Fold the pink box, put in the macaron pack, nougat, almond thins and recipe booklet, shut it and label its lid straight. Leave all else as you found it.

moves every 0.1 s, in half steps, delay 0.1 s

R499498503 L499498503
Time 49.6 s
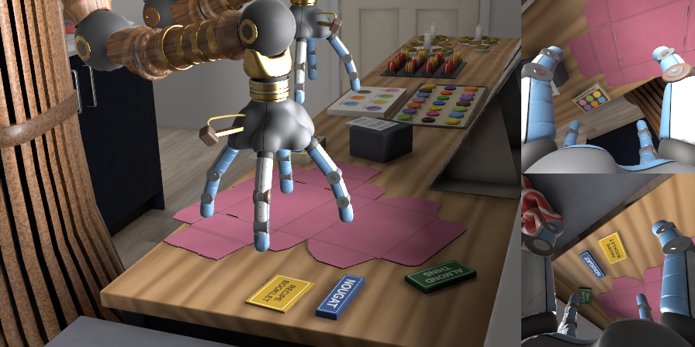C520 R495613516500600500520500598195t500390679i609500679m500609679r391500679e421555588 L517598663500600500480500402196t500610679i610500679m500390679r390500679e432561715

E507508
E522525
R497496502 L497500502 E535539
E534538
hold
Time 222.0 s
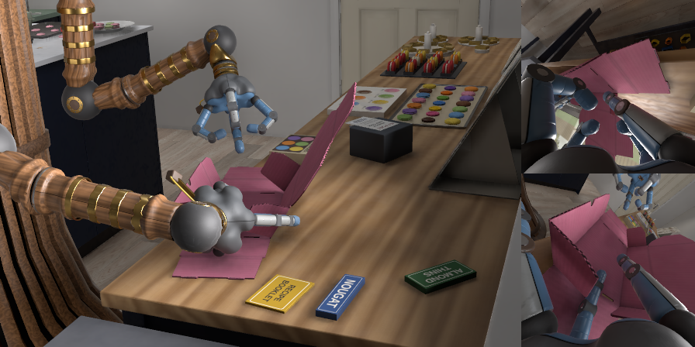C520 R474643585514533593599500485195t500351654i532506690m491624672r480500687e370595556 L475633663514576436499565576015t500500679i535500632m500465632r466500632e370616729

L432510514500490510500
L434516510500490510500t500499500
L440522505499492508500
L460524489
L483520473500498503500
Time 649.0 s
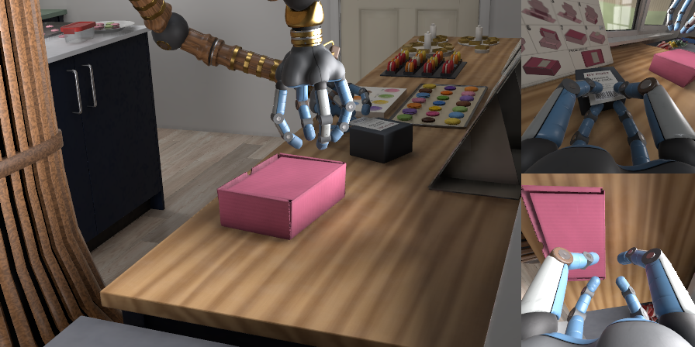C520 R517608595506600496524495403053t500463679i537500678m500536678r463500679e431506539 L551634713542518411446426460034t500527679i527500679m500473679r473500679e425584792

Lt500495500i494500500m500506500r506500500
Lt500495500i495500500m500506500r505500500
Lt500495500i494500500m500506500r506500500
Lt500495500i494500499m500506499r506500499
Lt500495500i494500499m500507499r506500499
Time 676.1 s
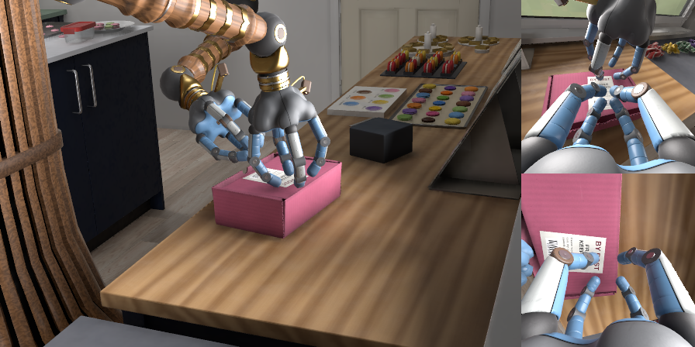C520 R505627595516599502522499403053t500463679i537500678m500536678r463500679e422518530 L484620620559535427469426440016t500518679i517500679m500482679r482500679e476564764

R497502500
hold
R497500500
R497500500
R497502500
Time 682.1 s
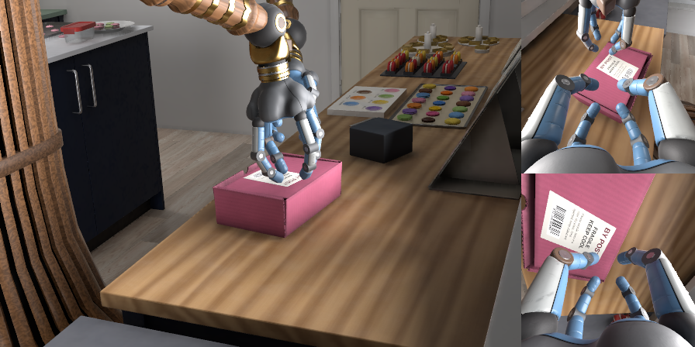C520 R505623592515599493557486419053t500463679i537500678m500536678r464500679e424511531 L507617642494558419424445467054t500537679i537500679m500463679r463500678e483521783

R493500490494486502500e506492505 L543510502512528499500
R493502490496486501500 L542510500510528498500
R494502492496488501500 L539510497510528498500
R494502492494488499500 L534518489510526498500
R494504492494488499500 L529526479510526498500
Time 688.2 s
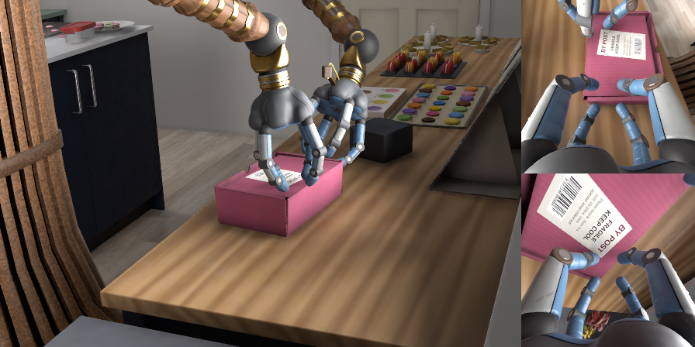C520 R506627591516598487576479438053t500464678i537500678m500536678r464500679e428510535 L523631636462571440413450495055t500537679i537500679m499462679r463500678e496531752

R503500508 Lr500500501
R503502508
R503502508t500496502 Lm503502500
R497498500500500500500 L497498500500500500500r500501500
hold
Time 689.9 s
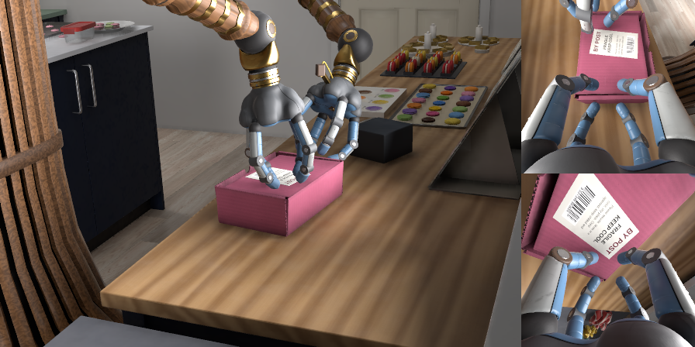C520 R501626593517598487575478437054t500462679i537500678m500536678r464500679e426510533 L519631639462571440413450496052t500537679i537500679m502465678r463500679e494530758

R474496523 L476498514
R477494519 L478496513m500499501
R472502520 L475500513
R472500520 L476496512
R475500517 L476496512
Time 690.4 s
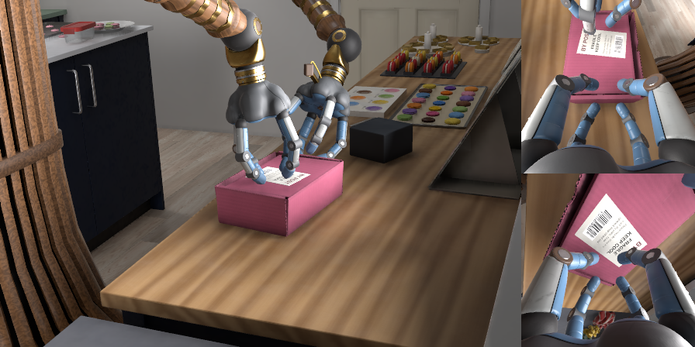C520 R494626599517598487575478437053t500463679i537500678m500536678r464500679e427509534 L513631643462571440413450496054t500537679i537500679m500463679r463500679e493529763

R479502515 L475496510
R482504513 L482496505
R484504509 L486496498
R491502504 L492498496
R496500501
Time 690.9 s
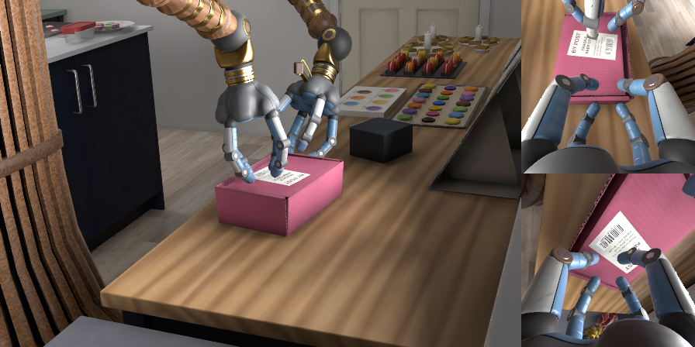C520 R489627603517598487575478437053t500463679i537500678m500536678r464500679e427510534 L509630646462571440413450496054t500537679i537500679m500463679r463500679e491528767

Lm500500499
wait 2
Lm500501500
hold
L496496498e504498492
hold
Lm501502500
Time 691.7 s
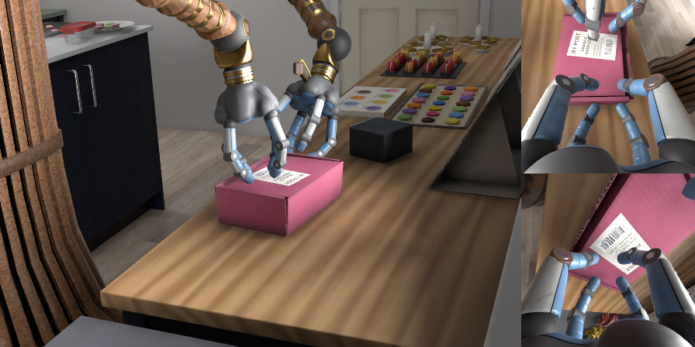C520 R489627603517598487575478437053t500463679i537500678m500536678r464500679e427510534 L508630645462571440413450496055t500537679i537500679m499462679r463500679e492527767

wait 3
R497500500 Lm501502499
hold
R497500500
R497500500
hold
R497500500
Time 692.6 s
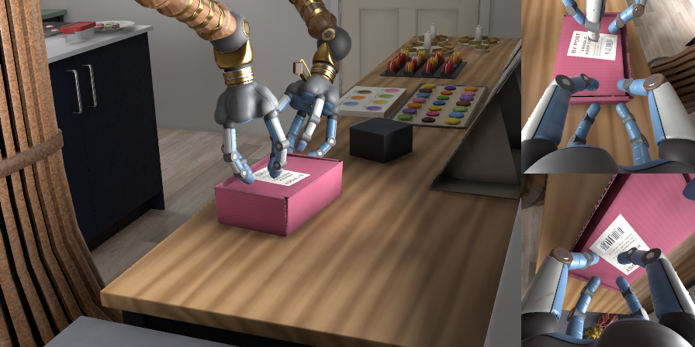C520 R489627603517598487575478437053t500463679i537500678m500536678r464500679e427511534 L508630645462571440413450496054t500537679i537500679m500464679r463500679e492527766

R497502500
hold
R500500500
R501500502 Lm501501500
hold
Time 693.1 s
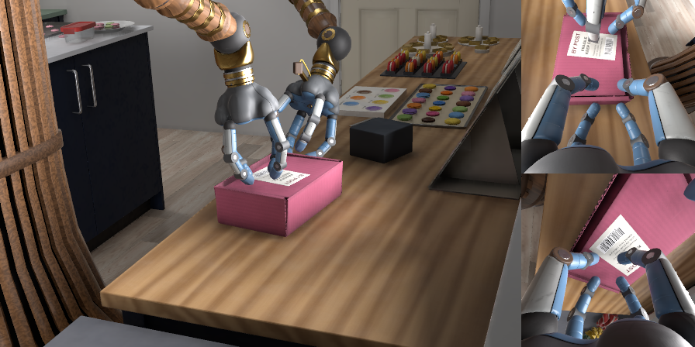C520 R489628604517598487575479437053t500463678i537500678m500536678r464500679e427511535 L508630645462571440413450496054t500537679i537500679m500463679r463500679e492527766

R502500503
hold
R501500504t500500501
R501500504 Lm502501499
Rt500499501
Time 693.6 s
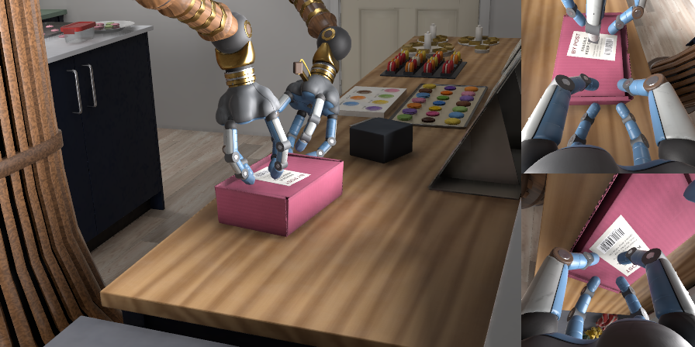C520 R489628604516598486575479438052t500464679i537500678m500536678r464500679e428511535 L508630645463571440413450496054t500537679i537500679m500463679r463500679e492527766

hold
R500500503
Lm501502500
hold
Rt500498500 Lm501503500
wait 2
R498496501t500498501
R500494503
R500494503t500498501
R498494504
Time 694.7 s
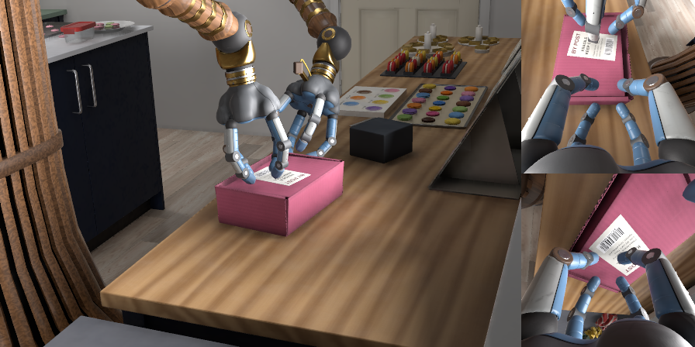C520 R490628604517598486575478438054t500462679i537500678m500536678r464500679e428511535 L508630645463571440413451496054t500537679i537500679m500463679r463500679e492526767

R497492502
R497492502
R498494501t500501500 Lm502503499
R498494501
Rt500502499 Lm500501500
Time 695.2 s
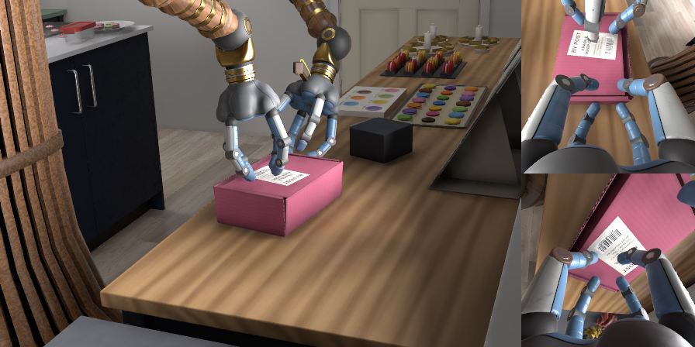C520 R490626605517598487575478438055t500461680i537500678m500536678r464500679e428511535 L508630645462571440413450496053t500537679i537500679m501464679r463500679e492526766

hold
hold
Lm500500499
Lm500499500
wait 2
R498494497500492500500
R498490497500484500500
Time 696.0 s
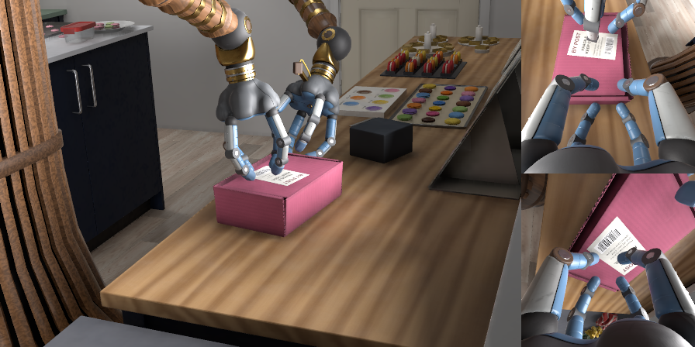C520 R490626605517598487576478438053t500464679i537500678m500536678r464500679e428511535 L508630645462571440413450496054t500537679i537500679m500464679r463500679e492527766

R497488500500478500500
R497488502500472500500e497484495
R497490500500468500500
R498492497500466500500
R498496497501464502500e493486490
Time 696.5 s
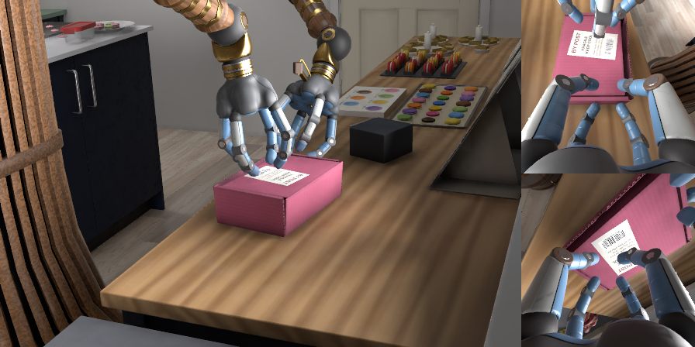C520 R490623605520598491589478460053t500464679i537500678m500536678r464500679e426506533 L508630645462570440413450496054t500537679i537500679m500464679r463500679e492527766

R498498497501464502500
R497498500502464499500
R494498499502464499500e491488491
R493498497500464500500
R494498499500464500500
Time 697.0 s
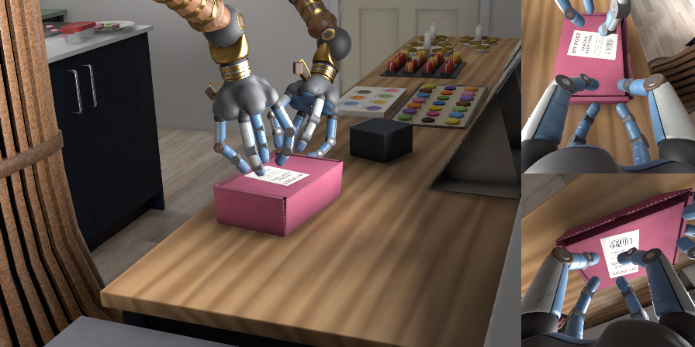C520 R490623605521598499597479493053t500464679i537500678m500536678r464500679e424503531 L508630645462571440413450496054t500537679i537500679m500463679r463500679e492527767

R496500501500464500500
R496498498500464500500e496490498
R496498498500464500500
R493498500500464500500e498490497
R494498499500464500500
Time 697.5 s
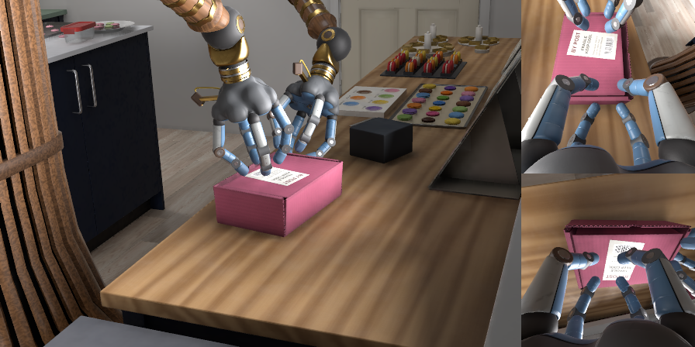C520 R489623605520598506594479528053t500464679i537500678m500536678r464500679e422499529 L508630645462570440413450496054t500537679i537500679m500463679r463500679e492527767

R493500497500464500500
R493502497502464499500 L494502499
R495498496502464499500e496494498
R493498497500464500500
R492498499500464500500
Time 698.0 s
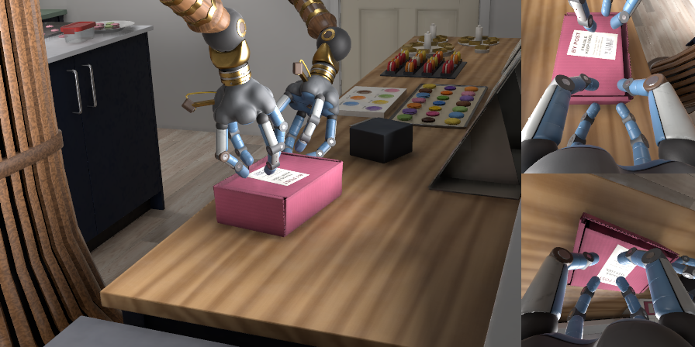C520 R488623605517598513578479559053t500464679i537500678m500536678r464500679e421497528 L508630645462571440413450496054t500537679i537500679m500463679r463500679e492527767

R492498499501466502500
R490500500501464502500e504502502
R491500501500464500500
R493500500499464498500
R491500501500464500500
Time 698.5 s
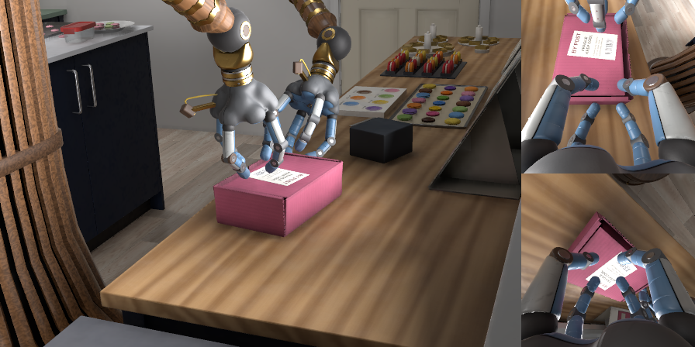C520 R486623605511598518553479582053t500464679i537500678m500536678r464500679e421495528 L508630645462570440413450496054t500537679i537500679m500463679r463500679e492526766

R491496501500464500500
R490498500500464500500
R492498499500464500500e500510500
R490498500500464500500
R490498500500464500500
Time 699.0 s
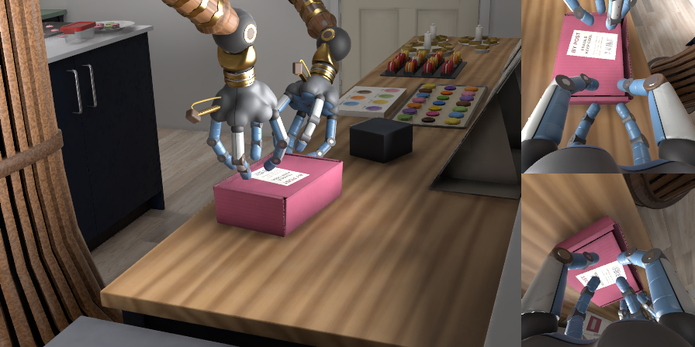C520 R484623605504598521521479595053t500464679i537500678m500536678r464500679e420498527 L508631645462571440413450496054t500537679i537500679m500463679r463500679e492527766

R492496499500468500500e505510504
R490500500500470500500
R493500500500476500500
R496500501500482500500
hold
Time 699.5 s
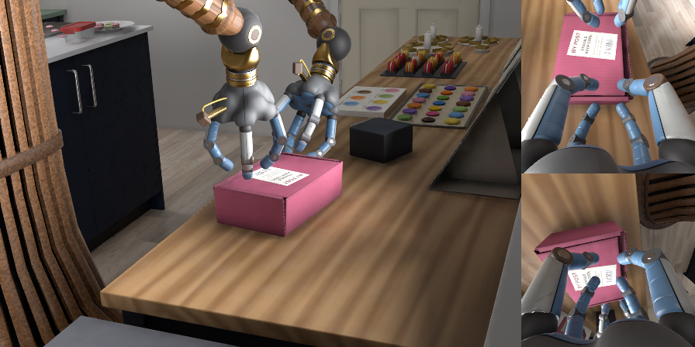C520 R482623605498598521494479598053t500464679i537500678m500536678r464500679e420500527 L508630645462571440413450496054t500537679i537500679m500463679r463500679e492527767

R497500500500498500500
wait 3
Rt500509501i498501502m500499503r501501503
Rt500532498i505502508m500497506r503502506
Rt500554487i496504509m499496509r504503509
Rt500555479i501504509m499501509r499503509
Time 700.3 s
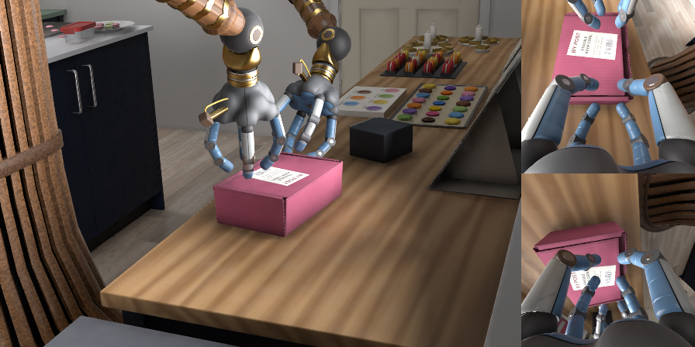C520 R482623606498598521491479597042t500474680i538501682m500536682r463501682e420500527 L508630645462571440413450496054t500537679i537500679m500463679r463500679e492527767

Rt500535482i492503503m499495504r505502504 Lm500501500
R497498500m500491499r510501499
Rt500503498m500495499r505500499
Rt500498502i495499496m500495496r504500496
Rt500493505i493497483m501493483r504498483
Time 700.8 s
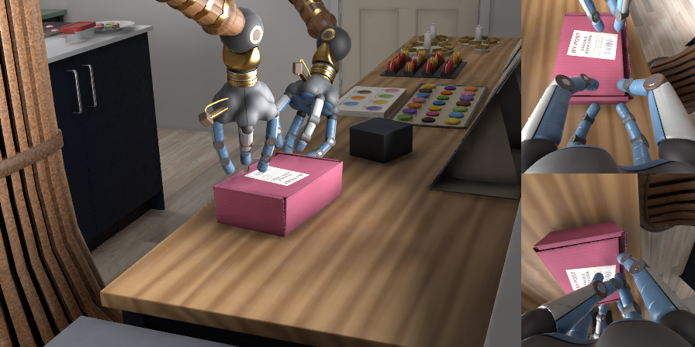C520 R482623606498598521491479597000t500526662i533505689m499533689r470503689e420500527 L508630645462571440413450496054t500537679i537500679m500463679r463500679e492527767

Rt500479514i497496461m501494460r502497461
Rt500482512i507496451m501504450r492497451
Rt500476516i512498462m501502456r488498462
Rt500486508i510499481m500502474
Rm500504493r495500494
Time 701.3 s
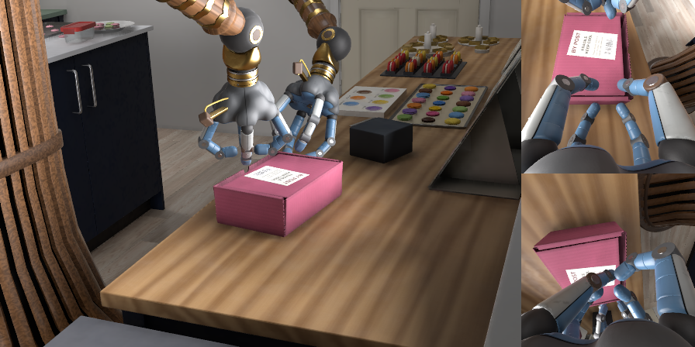C520 R482623606498598521491479597003t500507675i529500639m500530640r471500638e420500527 L508630645462571440413450496054t500537679i537500679m500463679r463500679e492527767

Ri502500498m500502498
hold
R496502501
R497508502
R497510502 Lm499500499
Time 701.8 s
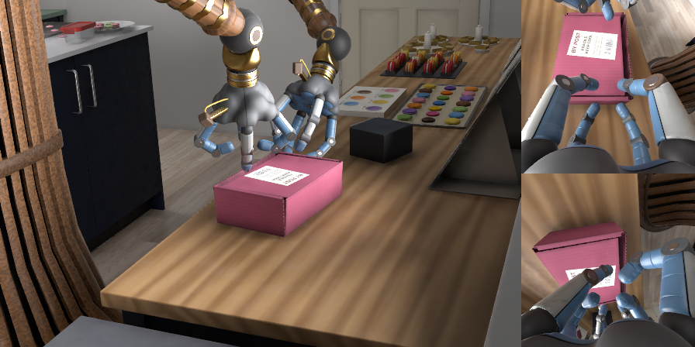C520 R482624606498598521491479597015t500500678i534500632m500534632r466500633e420501527 L508630645462571440413450496054t500537679i537500679m500463679r463500679e492527767

R496510501
R496510501e507504507
R497512500 Lm501500500
R499510498 Lm501500501
R499506498
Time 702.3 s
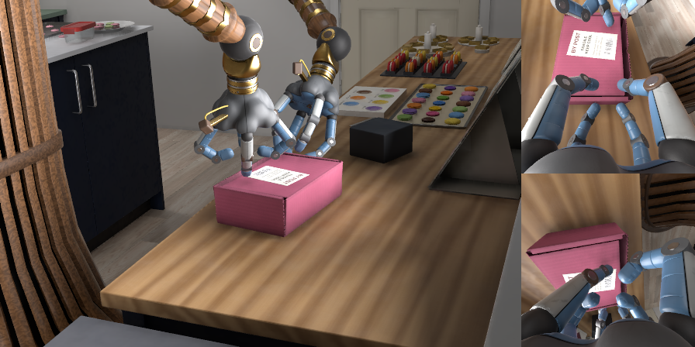C520 R482627606498598521491479597015t500500678i534500632m500534632r466500633e421502528 L508630645462571440413450496054t500537679i537500679m500463678r463500679e492527767

R497506500
R497506500
R497504500
R497502500
R497502500
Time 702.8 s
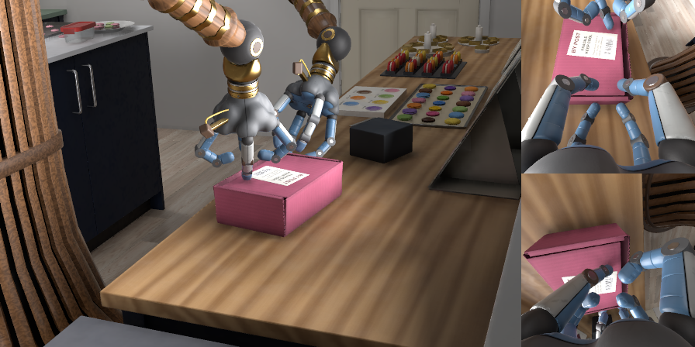C520 R482629606498598521491479597015t500500678i534500632m500534632r466500633e422504528 L508630645462571440413450496054t500537679i537500679m500463679r463500679e492527767

R498502501
R497498500t500501500
hold
Rt500500501
hold
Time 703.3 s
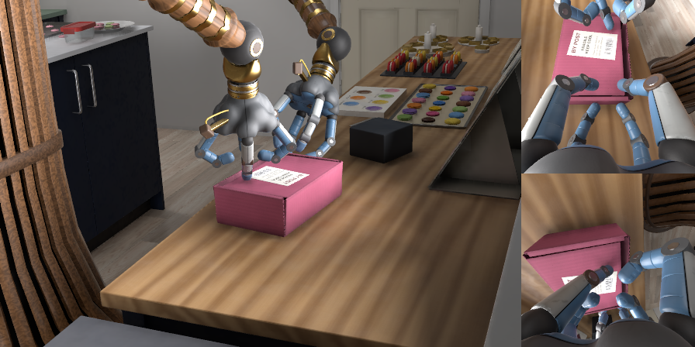C520 R482629606498598521491479597014t500501678i534500632m500534632r466500633e422504528 L508630645462571440413450496054t500537679i537500679m500463679r463500679e492527767

hold
Rt500498501
Rt500499500
R499500498510500500500 Lm500499499
R499500496521500502500
R499502491528500502500
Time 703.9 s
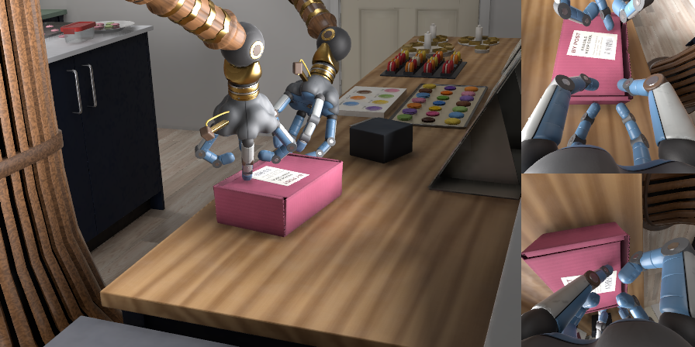C520 R482629606497597526491474596014t500500679i534500632m500534632r466500633e420505527 L508630645462570440413450496054t500537679i537500679m500463679r463500679e492527767

R497504492531500503500 Lm500500501
R497502495531500503500
R498502497530500501500e457570481
R498502497526500502500 Lm500501500
R498500497518500502500
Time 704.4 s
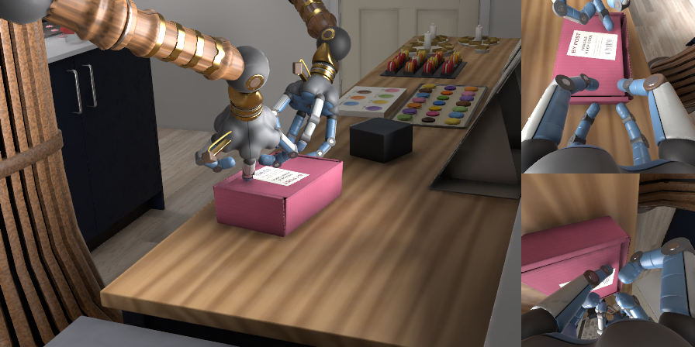C520 R482630606495586552492448585014t500500679i534500632m500534632r466500633e407523519 L508630645462571440413450496055t500537679i537500679m500463679r463500679e492527767

R497500500510500500500
hold
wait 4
R497500500 Lm501501499
hold
R497500500
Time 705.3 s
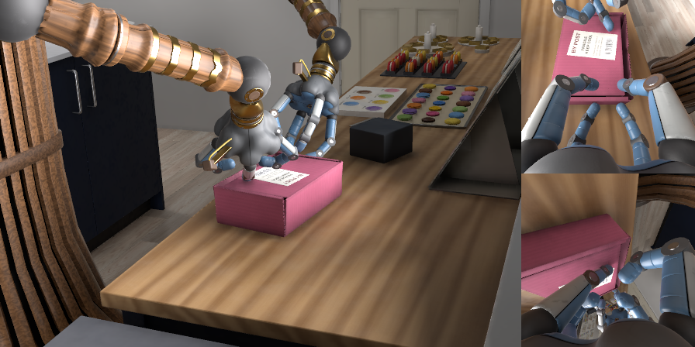C520 R482630606494582557492443582014t500500679i534500632m500534632r466500633e403529517 L508630645462571440413450496054t500537679i537500679m500463679r463500679e492527767

R497502500
Lm500501500
R498500501
hold
R500500503
R501500504
